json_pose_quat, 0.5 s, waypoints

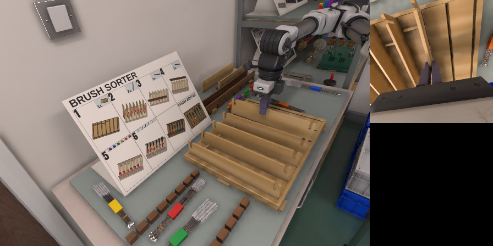R 543 63 900, 2 0 -100, 0 -100 0, 5. Base. Camera 312 673 1308, 58 -57 -58, -75 -65 -10
{"arm": {"position": [0.543, 0.063, 0.900], "rotation": [0.000, -1.000, -0.002, -0.011], "gripper": 0.005}, "base": [0.000, 0.000, 0.000]}

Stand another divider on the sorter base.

{"arm": {"position": [0.544, 0.062, 0.895], "gripper": 0.000}}
